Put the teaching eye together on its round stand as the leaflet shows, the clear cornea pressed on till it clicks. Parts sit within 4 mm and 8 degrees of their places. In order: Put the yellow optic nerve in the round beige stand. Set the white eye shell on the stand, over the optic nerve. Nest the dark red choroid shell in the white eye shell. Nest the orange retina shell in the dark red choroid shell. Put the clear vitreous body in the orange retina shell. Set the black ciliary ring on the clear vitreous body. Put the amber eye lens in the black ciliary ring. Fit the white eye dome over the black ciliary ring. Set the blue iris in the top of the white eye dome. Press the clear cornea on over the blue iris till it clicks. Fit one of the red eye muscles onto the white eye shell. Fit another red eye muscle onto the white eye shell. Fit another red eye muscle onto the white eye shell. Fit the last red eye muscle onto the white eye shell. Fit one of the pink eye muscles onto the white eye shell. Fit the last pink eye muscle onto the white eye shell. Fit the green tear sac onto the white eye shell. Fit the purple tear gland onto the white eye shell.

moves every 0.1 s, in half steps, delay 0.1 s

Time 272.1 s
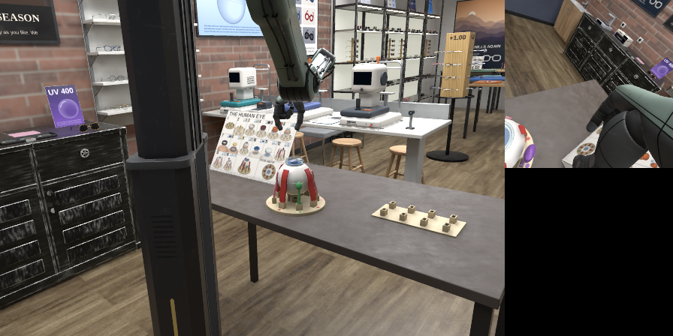C516 R531560594499600500404499527026t519525648i519588650m508553589r487549579e531517512

hold
R500500500
hold
hold
hold
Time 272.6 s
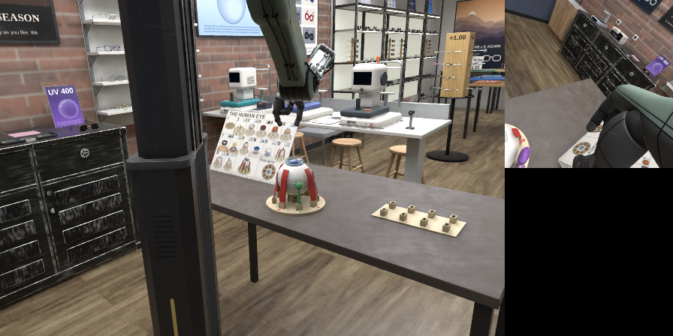C516 R531558595499600500405499530026t519525648i519588650m508552589r487549579e530516513

hold
hold
hold
hold
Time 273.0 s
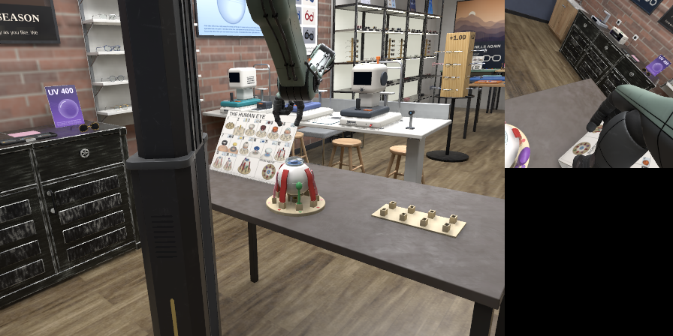C516 R531558595499600500404499530026t519525648i519588650m508552589r487549579e530516513

hold
hold
hold
hold
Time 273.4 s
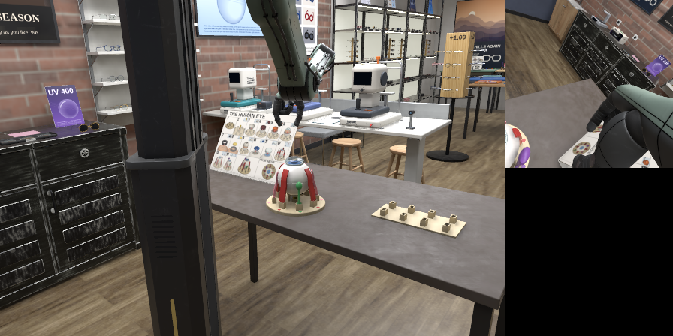C516 R531558595499600500404499530026t519525648i519588650m508552589r487549579e530516513

done
